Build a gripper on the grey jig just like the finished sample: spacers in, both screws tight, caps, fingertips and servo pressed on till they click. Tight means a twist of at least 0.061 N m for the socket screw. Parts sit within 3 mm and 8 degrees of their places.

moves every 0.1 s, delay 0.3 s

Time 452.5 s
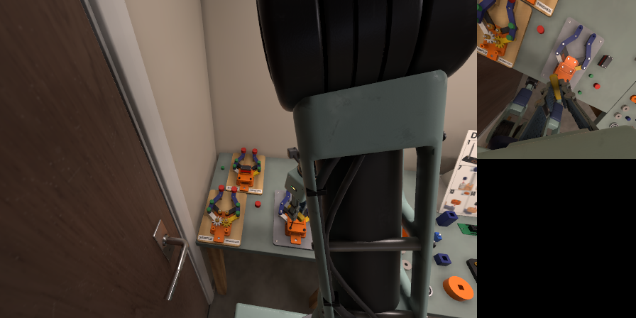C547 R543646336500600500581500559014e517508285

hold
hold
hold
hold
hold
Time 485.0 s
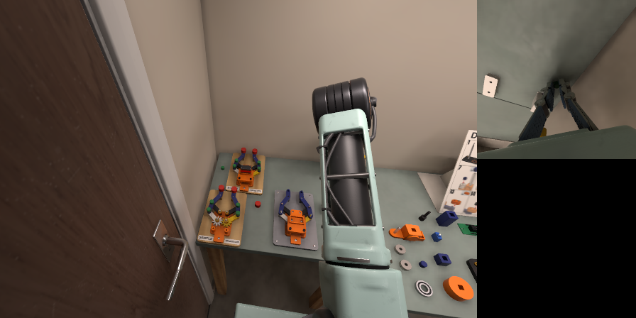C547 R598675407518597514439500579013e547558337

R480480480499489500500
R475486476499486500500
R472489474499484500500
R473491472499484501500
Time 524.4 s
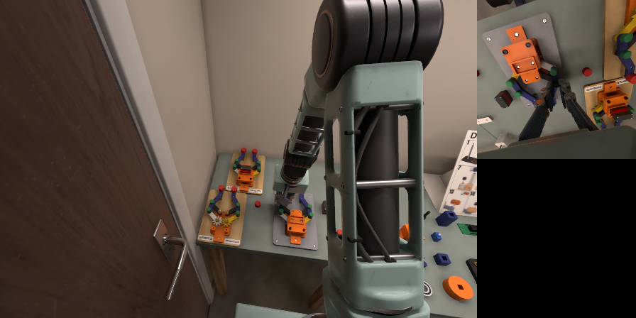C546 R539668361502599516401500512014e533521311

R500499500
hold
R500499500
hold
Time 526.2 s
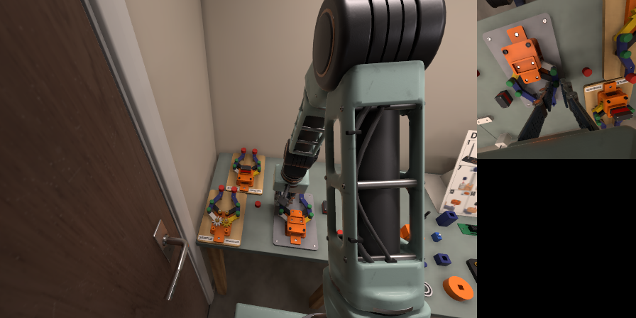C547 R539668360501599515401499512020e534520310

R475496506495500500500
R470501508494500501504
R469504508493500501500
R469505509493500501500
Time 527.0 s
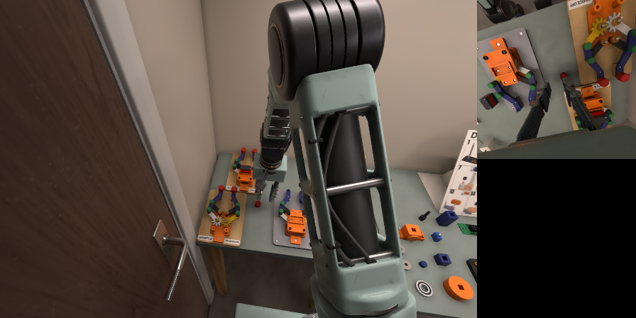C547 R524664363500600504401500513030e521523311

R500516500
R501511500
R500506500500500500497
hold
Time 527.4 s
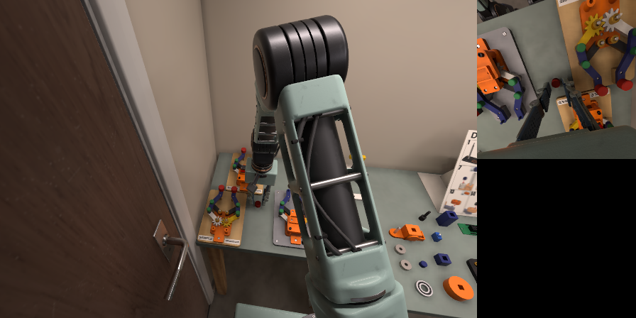C547 R518674364500600499401500513032e519530317

hold
hold
hold
R501500500
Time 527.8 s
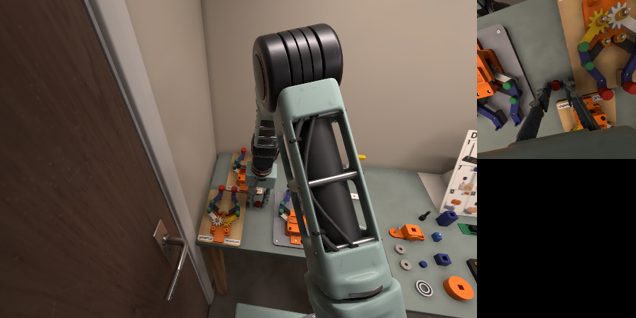C547 R518677365499600500401500513031e519532319

R501500500500500500482
hold
hold
hold
hold
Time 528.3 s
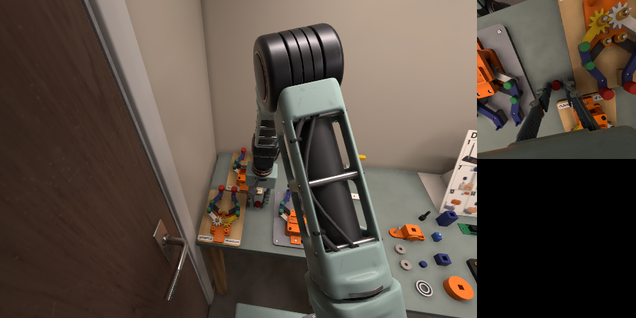C547 R519677365499600500401499513031e519532319

hold
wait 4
R500495499
R500488499
R500480500
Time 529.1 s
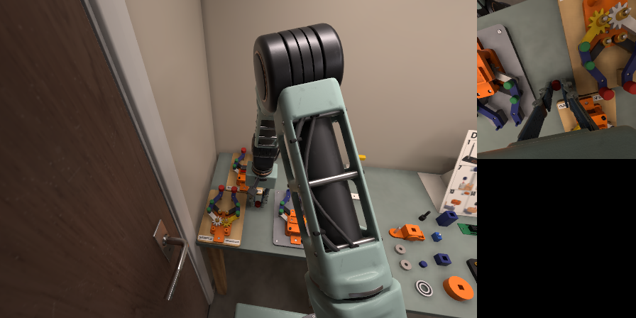C547 R519677365499600500401499513021e519532319

R501475500
R505474502
R511476504
R520485507
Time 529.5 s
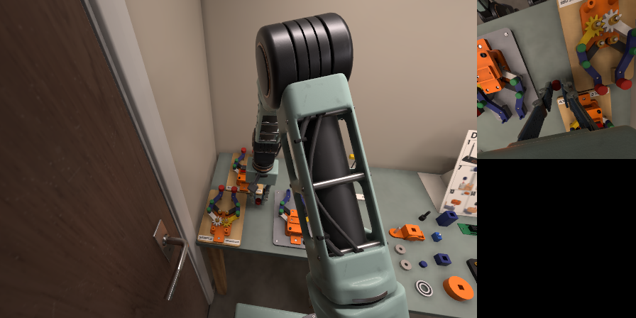C547 R519671364499600500401499513021e519529316

R528495510
R532499512
R532500512
R532500512
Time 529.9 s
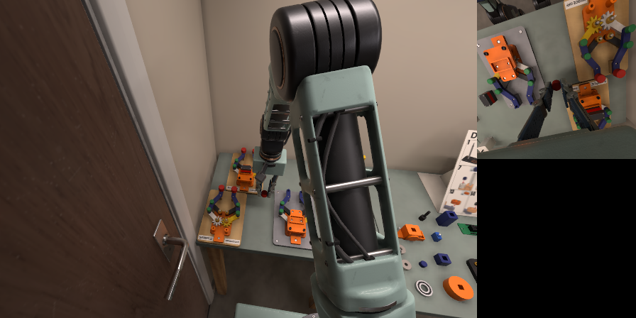C546 R524662366500600500401500513021e522523312

R531500511
R526501509501500499500
R521503507
R512506504
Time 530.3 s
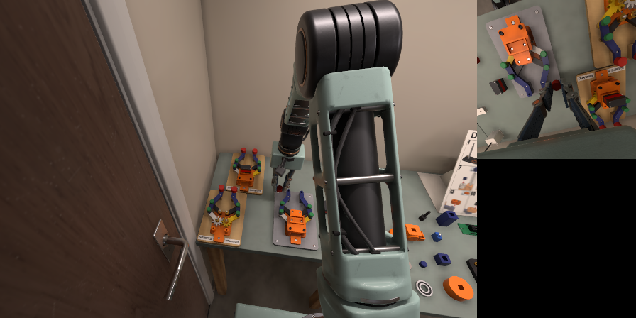C547 R537662371499600499401499513021e530525315

R505509501
R501506501
hold
hold
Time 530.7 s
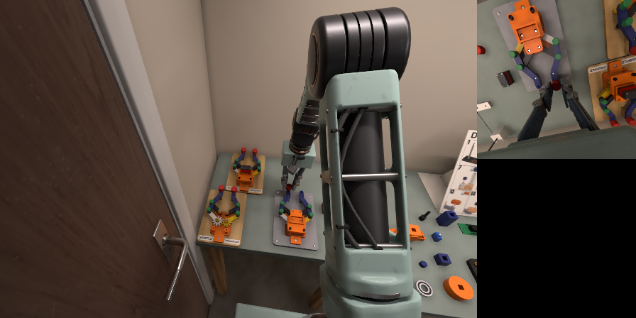C547 R546664375500600500401500513021e534527318

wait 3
R501500500
R502501500
R502502500
R501502500
R500503500
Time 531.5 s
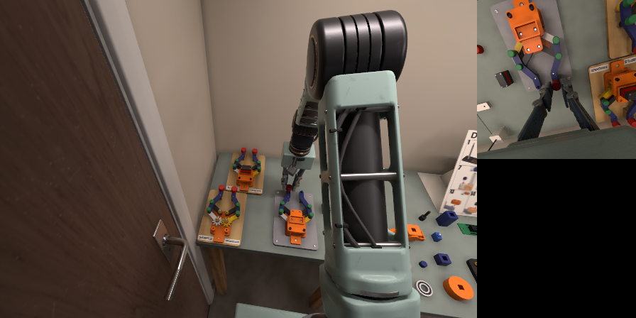C547 R547665375500600500401500513021e535528319

R500503500
R500503501
R500503500
R500503500
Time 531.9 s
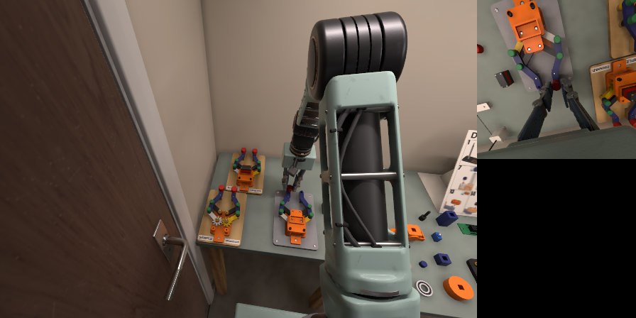C547 R547666375500600500401500513021e535529319

R500504500
R500504500
R500500500
hold
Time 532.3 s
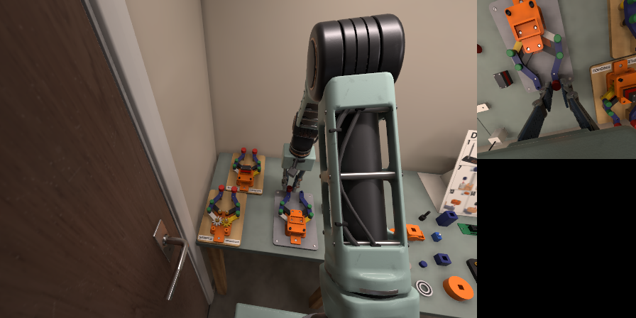C547 R547667375500600500401500513021e535529320

hold
hold
hold
hold
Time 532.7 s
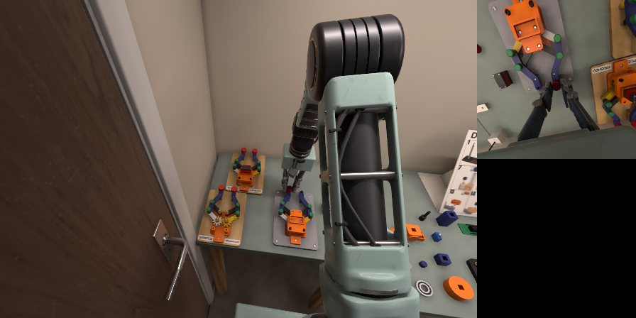C547 R547667375500600500401500513021e535529320

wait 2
R500501500
hold
R500502500
R500503500
hold
R500504500
R500505500
R500505500
R500505500
R500506500
R500506500
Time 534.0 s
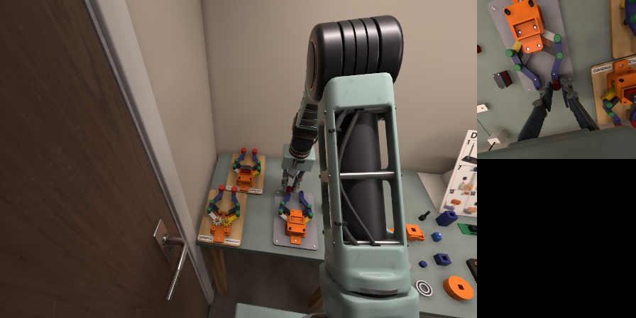C546 R547668375500600500401500513021e535530320

R500505500
R500505500
hold
hold
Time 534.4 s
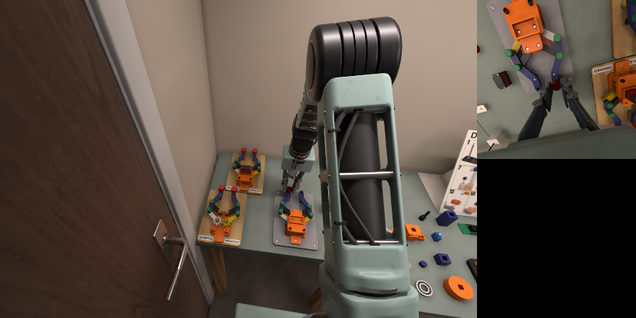C546 R547668375500600500401500513021e535530321

R500503500
hold
R500501500
R500500500
hold
R500499500
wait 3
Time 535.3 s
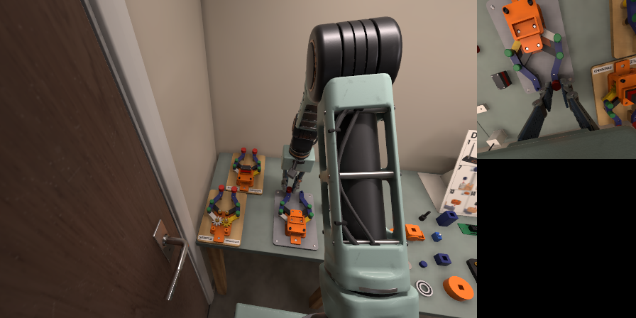C547 R547668375500600500401500513021e535530321

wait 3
R500501500500500501515
R500501500500500501506
hold
hold
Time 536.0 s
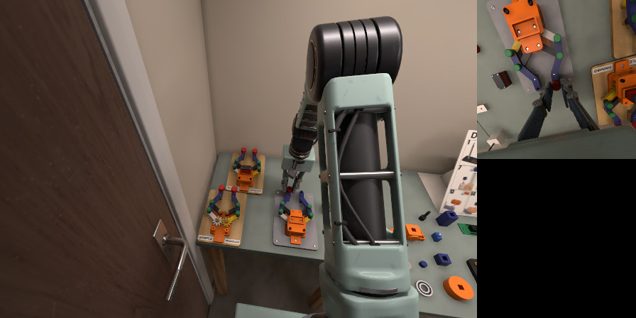C547 R547668375500600500401500513021e535530320

hold
hold
R500494500
R501487499
R505483495
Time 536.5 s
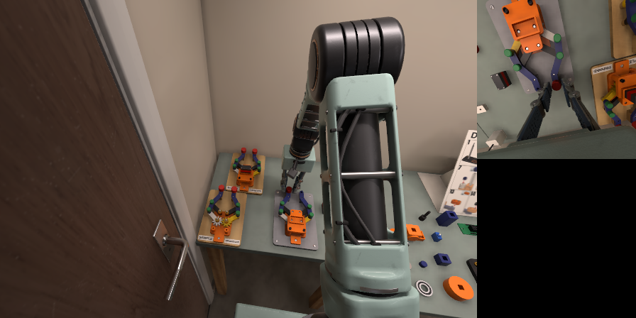C547 R547668375499600500401499513027e536530321

R511484489500500499504
R518492482
R523499477
R526502474499500501497
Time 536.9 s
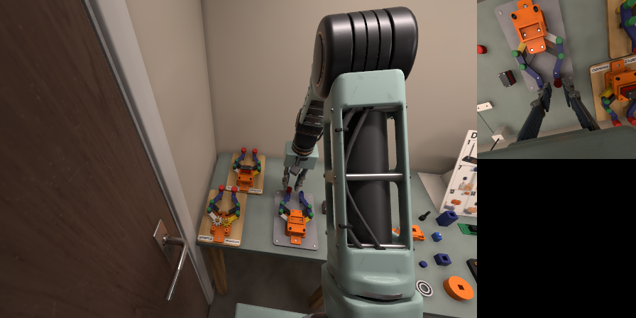C547 R549663374499600500401499513028e536527318

R525502474
R525502475
R525502475
R526501475
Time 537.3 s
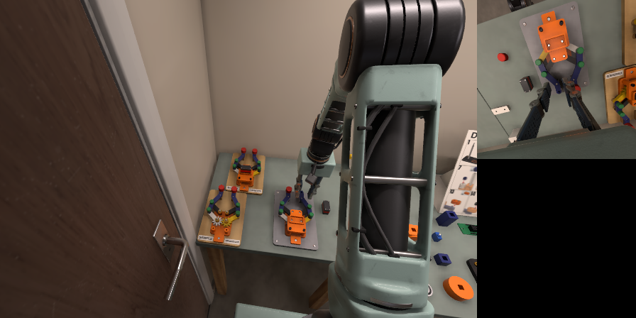C547 R558662365499600500401499513030e541523313

R525501475
R525502475
R525502475500500499505
R525502474
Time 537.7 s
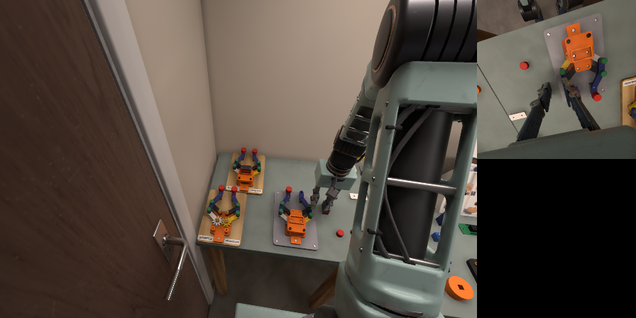C547 R569663354499600500401499513028e549520309

R524504475
R519512481
R513521487
R506525493
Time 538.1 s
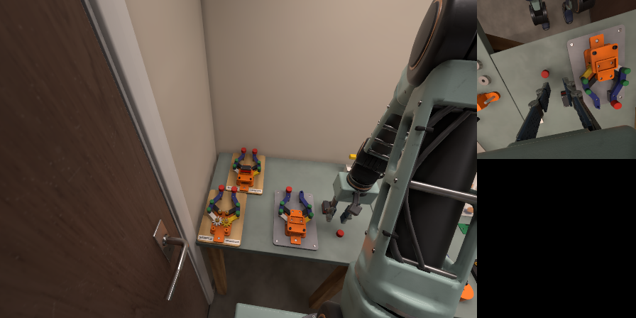C547 R580664343500600500401500513033e556518305

R501523498
R500518500500500500503
R500513500
R500507500
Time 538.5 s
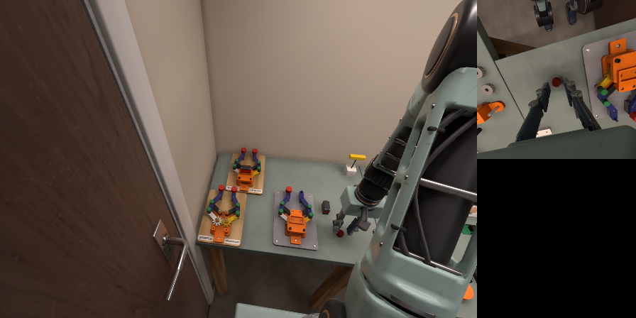C547 R586673337500600500401500513033e563522307

R500502500500500500495
hold
hold
hold
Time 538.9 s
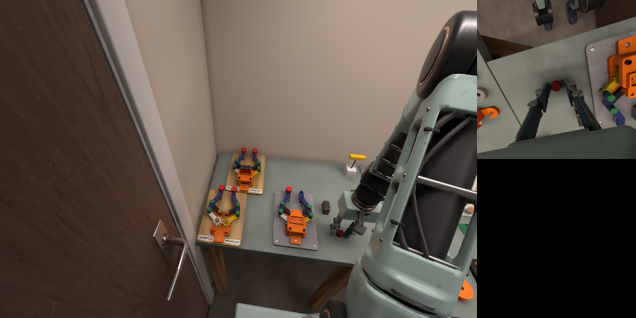C547 R586677337499600500401499513036e566526311

hold
hold
R500499501
R500498501500500500482
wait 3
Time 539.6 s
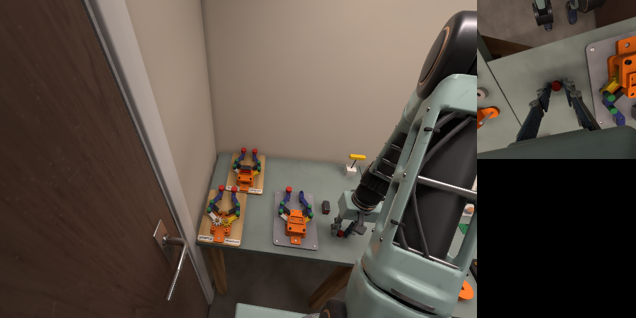C547 R586677337499600500401499513031e566526311

hold
hold
hold
hold
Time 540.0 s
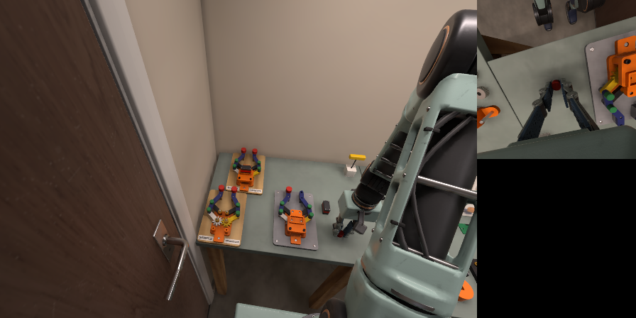C547 R586677337499600500401499513021e566525311

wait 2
R500493500
R499486500
R499478499
R499473501
R494473508
R487479517
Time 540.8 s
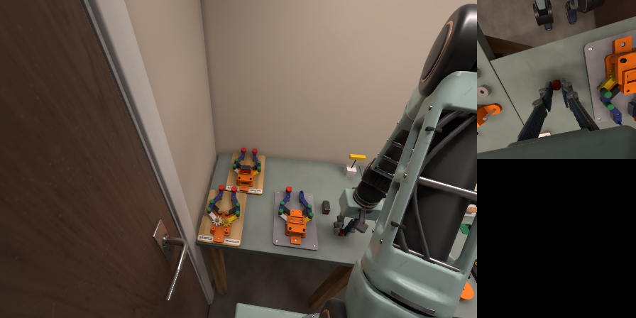C547 R586675337499600500401499513021e565523309

R482489525
R479497530
R477500532
R478500532
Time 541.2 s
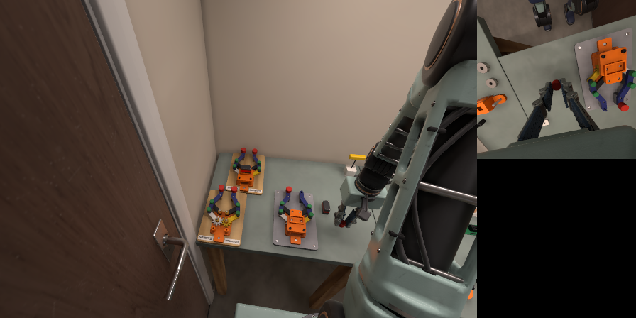C547 R583663341499600500401499513021e558517304

R477500531
R477500532
R477500531e482509513
R478500529
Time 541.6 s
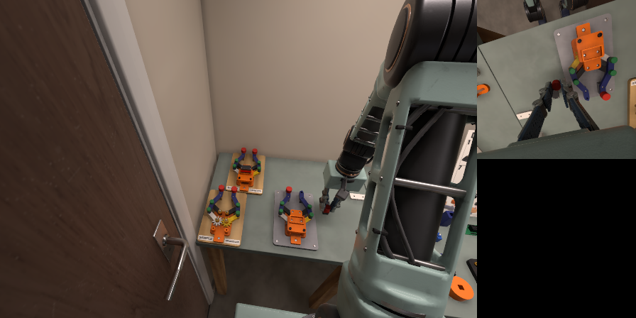C547 R574662354500600499401500513021e551520309

R481501526
R485502521
R491506513
R496509505
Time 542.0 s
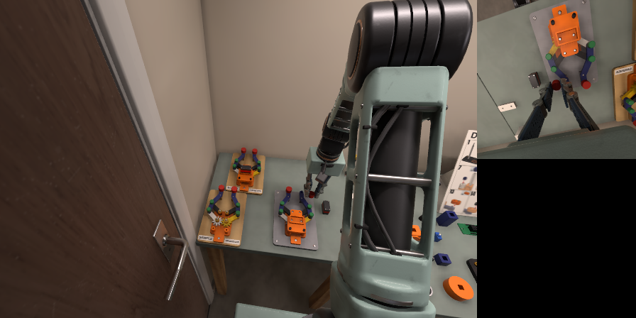C547 R563662367499600499401500513021e544524315

R499506502
hold
R501500500
hold
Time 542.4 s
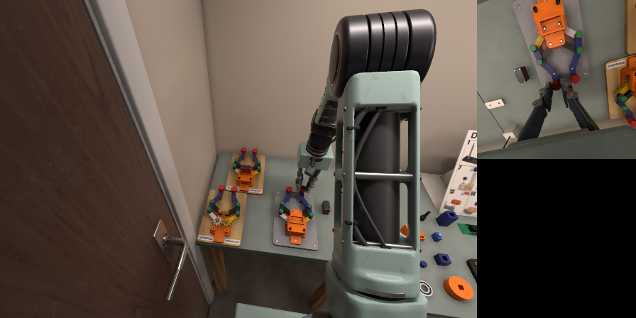C547 R559664373499600499401500513021e541528319

hold
hold
hold
hold
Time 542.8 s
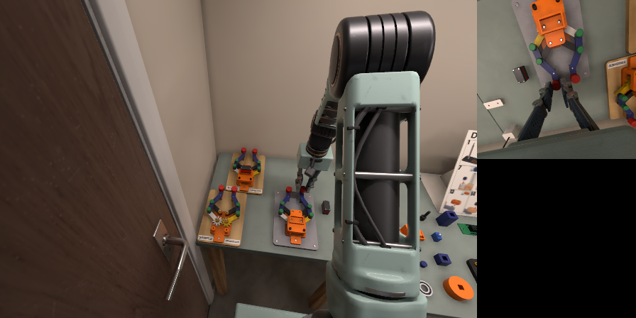C547 R559665373499600500401499513021e542528319

R501501500
R501502501
R500502501
R500503500
R500503500
R500503500
R500502500
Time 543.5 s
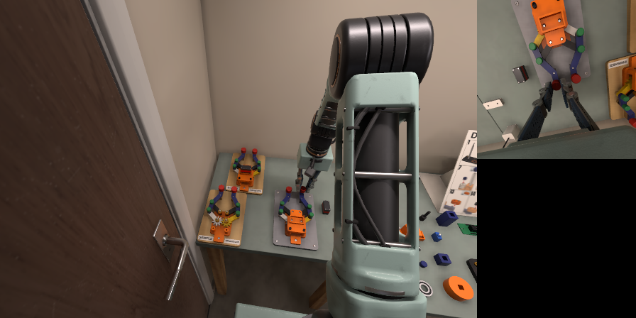C547 R559666373499600500401499513021e542529319

R500502500
R500502500
R500502500
R500502500
hold
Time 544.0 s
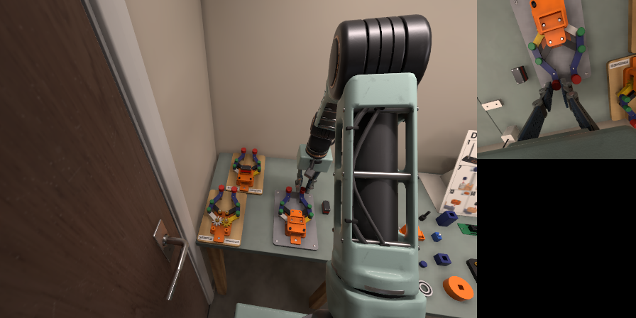C547 R559667374499600500401499513021e542529320

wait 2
R500502500
R500503500
R500504500
R500504500
R500505500
R500505500
R500506500
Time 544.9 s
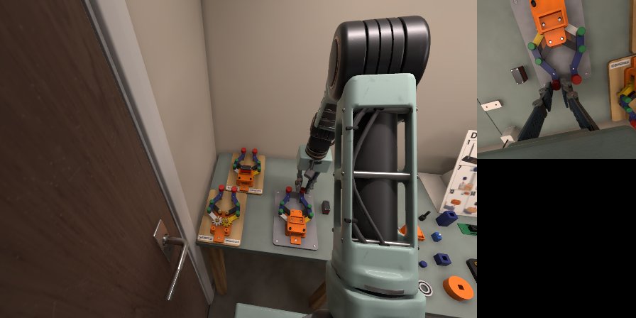C547 R559667374499600500401499513021e542530320

R500506500
R500506500
R500505500
R500505500
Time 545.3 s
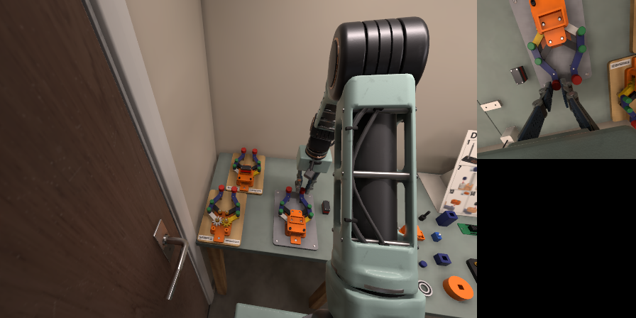C546 R559668374499600500401499513021e542530321

hold
R500505500
hold
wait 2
R500504500
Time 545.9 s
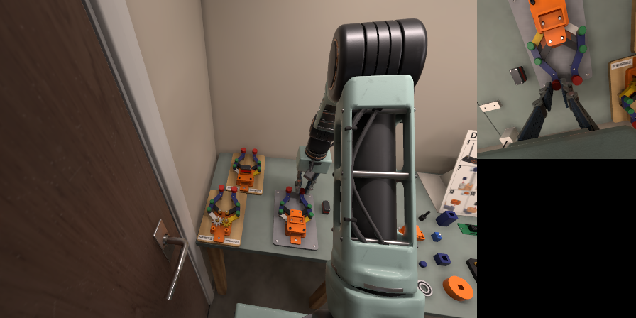C546 R559668374499600500401499513021e542530321

R500502500
R500501500
R500500500
hold
R500499499
hold
R500500500
hold
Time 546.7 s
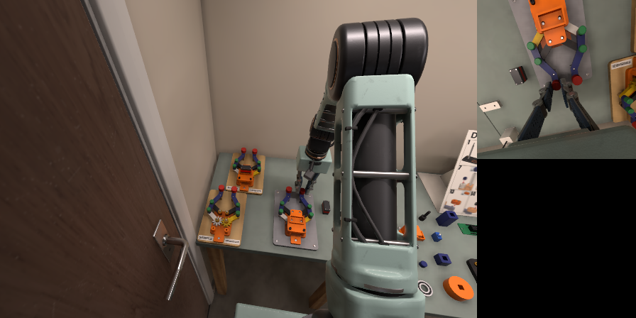C547 R559668374499600500401499513021e542530321

hold
hold
hold
R500500500500500500515
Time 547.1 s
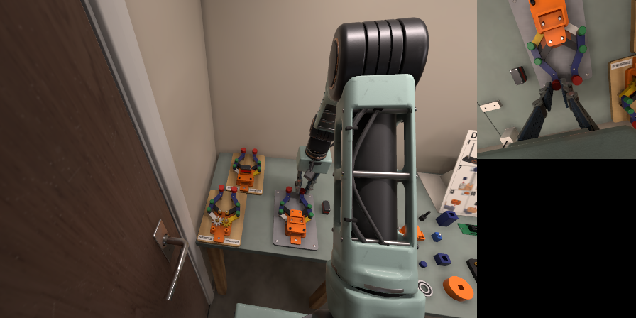C547 R559668373499600500401499513021e542530321

R500500500500500500506
hold
hold
hold
hold
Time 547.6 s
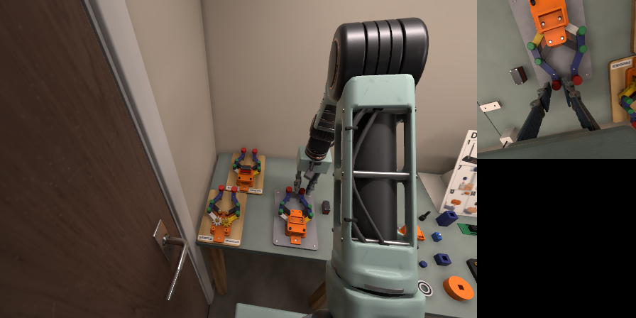C547 R559668373499600500401499513027e542530321

R500495500
R501489499
R505485497
R511485493500500500505
R520492487
